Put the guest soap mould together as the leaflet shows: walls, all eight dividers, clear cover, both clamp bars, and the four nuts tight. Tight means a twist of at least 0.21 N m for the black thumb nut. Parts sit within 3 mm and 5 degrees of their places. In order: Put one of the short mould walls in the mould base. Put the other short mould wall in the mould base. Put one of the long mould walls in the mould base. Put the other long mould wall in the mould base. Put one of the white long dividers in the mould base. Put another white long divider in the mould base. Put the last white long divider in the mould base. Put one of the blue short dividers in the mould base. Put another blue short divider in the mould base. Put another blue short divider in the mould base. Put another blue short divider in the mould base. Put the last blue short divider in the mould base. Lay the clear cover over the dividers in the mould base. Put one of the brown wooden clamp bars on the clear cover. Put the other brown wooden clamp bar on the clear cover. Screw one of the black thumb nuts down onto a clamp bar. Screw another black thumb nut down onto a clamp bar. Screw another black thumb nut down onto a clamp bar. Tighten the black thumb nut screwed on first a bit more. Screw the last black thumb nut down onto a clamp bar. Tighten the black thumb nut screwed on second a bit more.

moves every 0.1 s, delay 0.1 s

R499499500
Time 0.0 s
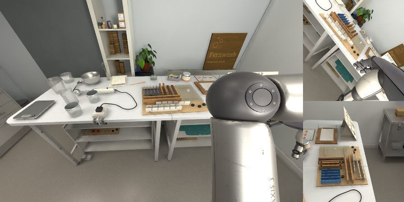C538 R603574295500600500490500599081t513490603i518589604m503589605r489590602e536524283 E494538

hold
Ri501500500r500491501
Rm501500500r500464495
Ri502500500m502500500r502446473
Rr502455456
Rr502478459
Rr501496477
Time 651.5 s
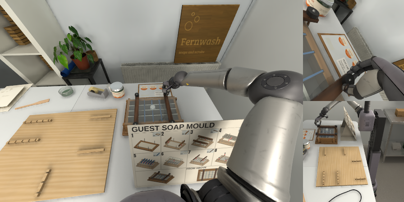C548 R524614369501600501465500594020t513523604i520554606m504555605r491534551e570538291 E494549

R499500499500516500500t502522492i498486495r500501498
R499500498500528500500t502525490i497485495m500489495r500501498
R499500499500538500500t503528489i497484495m500488495r500501498
R500499499500550500500t504529488i497483494m500487494r500501498
R500499499500560500500e439488505
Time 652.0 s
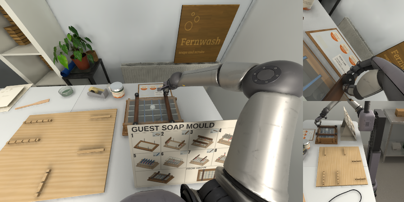C548 R523614369500600500491500600019t512523604i520554606m505555605r491535549e560531291 E494549

R500499499500566500500
R500499499500568499500t503526490i497485494m499488495
R500499499500568499500t503522492i498487495m499490496
R500499499500566499500t503525490i497486495m499489495
R500499498500560500500t504528488i497485495m499488495
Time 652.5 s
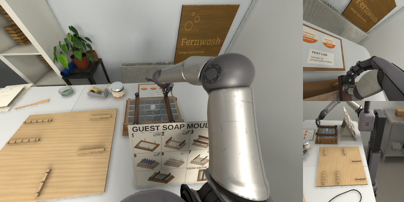C548 R524614370500600500575500566019t512523604i521553605m505555604r491536547e538531295 E494549

R500500498500551500500t505530487
R500499497500540500500i497485494
R500499497500529500500i497484494
R500499497500517500500t505529488m500487494
R500499498500508500500
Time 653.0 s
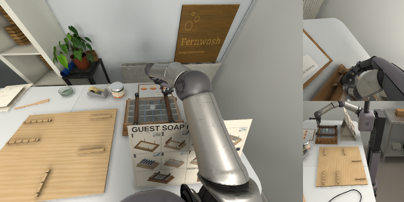C548 R524614369500600500600500500019t512523604i520554606m505555605r491536547e528545302 E494549

hold
hold
hold
Rt503523492i499487496m500490496
Rt501508498i500496499m500497499
R500499498500493500500t500499500i500501500m500501500e498492497
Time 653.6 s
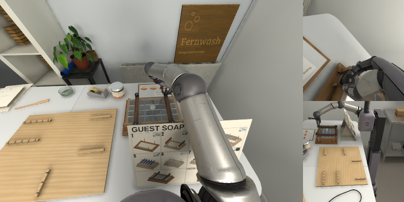C548 R524614369500600500600500492019t512523604i520554606m505555604r491536547e527548303 E494549

R500499498500485500500t500498500i499502500m500502500
R499499499500474500500t500497500i499503500m500503500
R499499499500465500500t499497500i499504500m500504500
R500499499500454500500t499493499i499509499m500507500r500499504
R500498499500446500500t500495500m500505501
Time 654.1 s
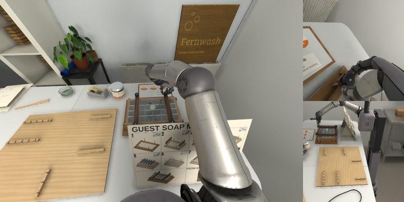C548 R524614369500600500597500523028t512519604i519558606m505559605r491536547e529541300 E494549

R500498498500441500500t500497500i500504499r500499504
R499498498500439500500i501501500r500499504e536474482
R499499498500439500500r500499504
R499499499500439500500
R499499499500440501500
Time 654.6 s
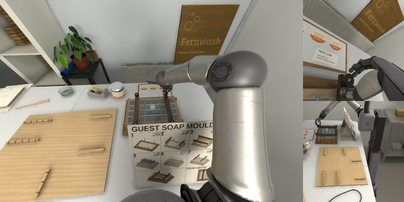C548 R524614369501600500544500590037t512514604i520564605m505563606r491534554e542529293 E494549

R499499499500441501500
R500499499500449501500
R500499500501460501500
R500499500501475500500
hold
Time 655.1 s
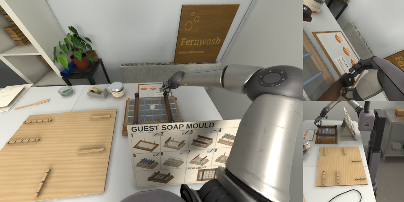C548 R523614369500600500471500596037t512514604i520564605m505563606r491534555e566535291 E494549

hold
R499499499
hold
Rt500503500i500497500m500496500
Rt500505500i500495500m500494500
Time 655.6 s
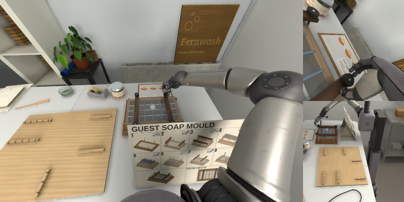C548 R524614369501600500465500594037t512514604i520564605m505563606r491534555e571538291 E494549

hold
Rt500505500i500495500m500494499
Rt500504500i500495500m500494500
Rt500504500i500495500m500494500
Rt500504500i500497500m501500500
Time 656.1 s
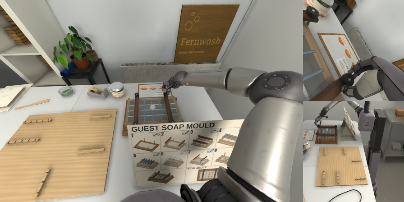C548 R524614369501600500465500594023t512521604i520557605m505555606r491534555e571538291 E494549

Rt501504499m500497498
Rt502515496i499493498m500492496r500500499
Rt503525491i498487496m499486494r501500497
Rt503529488i498484494m499484493
Rt503529488i498484494m499484493
Rr500500498
Rr500500498
R499499499500501500500t503523491i497488496m500488495r500500498
R499499499500507500500t503520493i497489497m501489496r500500498
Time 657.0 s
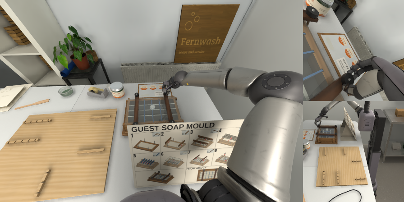C548 R524614369501600500465500594018t512524604i521555605m504553605r492534551e571538291 E494549

R498499498500515500500r500500498e479483500
R498500498500526500500t503521493
R498500498500536500500t503522492i499488496m499488495r500501498e449472500
R498500499500549500500t504525491i498486496m499486494
R499500499500559500500t504528489i498485495m499485493
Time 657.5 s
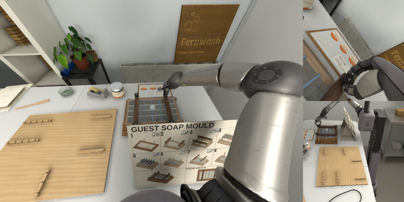C548 R523614369500600500489500599019t512523604i520555605m506554606r492534548e560531291 E494549

R499499499500566500500t505529488m499484493r499501499
R499499500500568499500i498485494
R499499500500568499500r500501500e451521516
R499500500500567499500
R499499499500562500500
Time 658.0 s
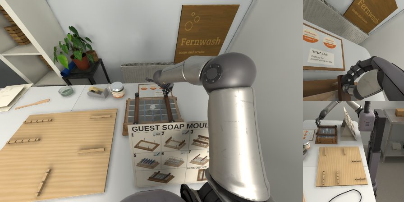C548 R524614370500600499573500568018t511523604i521554605m504552605r491536547e538531295 E494549

R499499499500554500500
R499499499500542500500t507530487i497486495m501487493
R499500499500531500500
R499499499500519500500
hold
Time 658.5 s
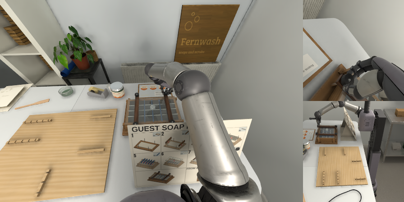C548 R524614369500600499600500501018t511523604i520554605m505553605r492536547e527545302 E494549

hold
hold
Rt505524491i498488496m499488495
Rt502510498i499495499m500495499
R500499500501494500500t500499500i500501500m500501500
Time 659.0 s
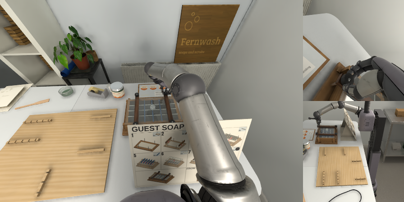C548 R524614369500600499600500493018t511523604i520554605m505553605r492536547e526547303 E494549

R500500500500486500500t500498500i500502500m501502500
R499500500500475500500t500497500i500503500m500503500
R499500500500465500500t500497500i500504500m500504500e509471487
R499499500500454500500t501493500i500508500m500510500r500499503
R500499499500446500500t501495500i500506500m500510499r500498505
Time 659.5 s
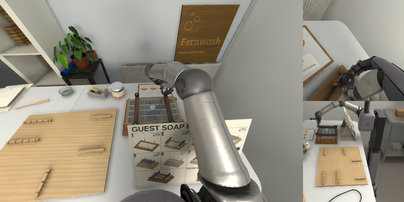C548 R524614369500600499599500517025t511520604i521558605m505557606r492536547e529541300 E494549

R499498498500441500500m500506499r500498506
R499499497500439501500m500501500r500499505e536473482
R499499498500439501500i499500500
R499499498500439501500r500500502
R499499499500440501500m500499500
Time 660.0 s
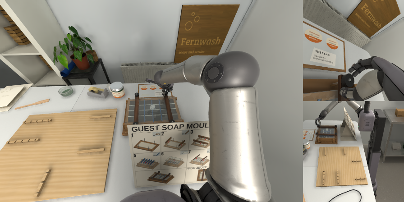C548 R524614369501600500552500585037t512515604i520564605m505565605r492534554e541528293 E494549

R499499499500441501500r500500501
R500499500501450500500
R500499500501460500500
R500498500501475500500
hold
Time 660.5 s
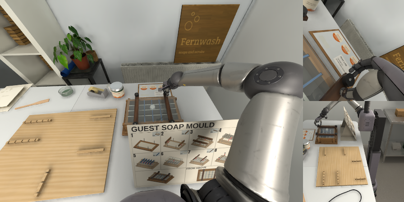C548 R523614369501600500475500597037t512514604i520564605m505564605r492534555e565534291 E494549

R499499499
hold
hold
Rt501504500i500496500m500496500
Rt501505500i500495500m500495500
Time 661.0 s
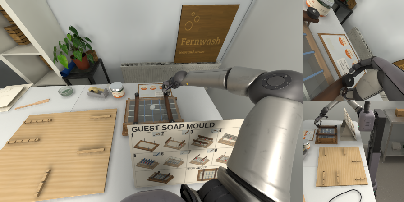C548 R523614369501600501464500593037t512514604i520564605m505564605r492534555e570537291 E494549

Ri500495500m500495500
Rt500505500i500495500m500494500
Rt500504500i500495500m500494500
Rt500504500i500495500m500494500
Rt500504500i500499500m500500499
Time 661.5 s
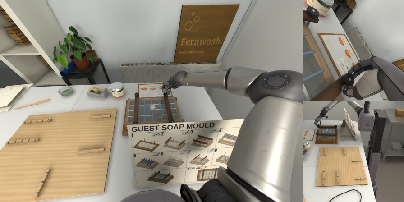C548 R524614369501600501465500594025t513520605i520558606m505557606r492534555e570537291 E494549

Rt501510497i500495498m500495497r500500499
Rt502521493i499489496m500489495r500500498
Rt503529487i498484494m499484493
Rt503528488r500500497
Rm499484493
Ri498485495r500500498
Rr500500498
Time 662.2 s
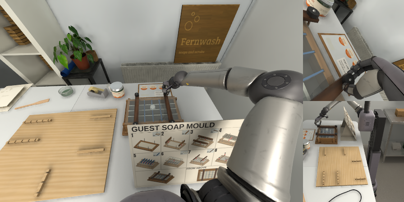C548 R524614369501600500465500594019t513524604i520555605m505555605r492534552e570538291 E494549

R499499499500501500500
R499499499500507500500t502528488i497485495r500500498
R499499499500515500500e478483500
R499499499500526500500r500500498
R499499499500536500500
R500499499500549500500e438476501
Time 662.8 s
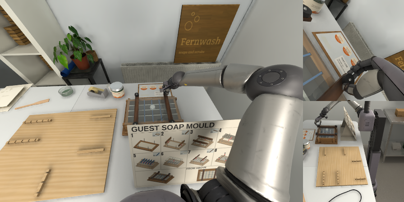C548 R523614369500600500479500598019t513524604i520555605m505555605r492534549e564533291 E494549

R500499500500559500500r500501499
R500499500500566499500
R500499500501568499500
R500499499501568499500e452522516
R500499499501567500500m500485494r500501499
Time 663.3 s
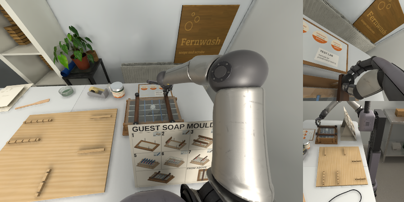C548 R524614369501600499558500581019t513523604i520554605m505555605r492535548e540529294 E494549

R500499498500561500500
R500499498500553500500
R500499498500541500500
R499499498500531500500
R499499498500518500500
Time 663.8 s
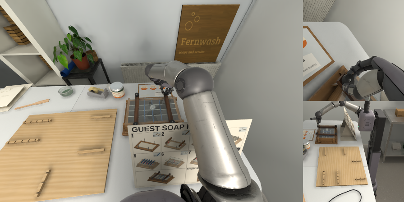C548 R524614369500600500600500509019t513523604i520554605m506555605r492536547e527543301 E494549

hold
R500499498500502500500
hold
hold
Rt501517495i499492498m499491497
Rt500502500i500499500m500499500
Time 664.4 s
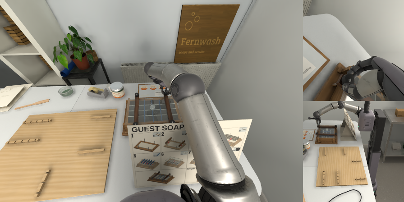C548 R524614369500600499600500493019t513523604i520554605m506555605r492536547e526547302 E494549

R500499499500494500500t500499500i500501500m500501500
R499499499500486500500t500498500i500503500m500503500
R499499499500474500500t500497500i500504500m500504500e505476490
R500499499500465500500t500494500i500507500m500507500r500499502
R500499499500454500500t500493500i499506500r500499504
R500499499500446500500t500496500r500499504
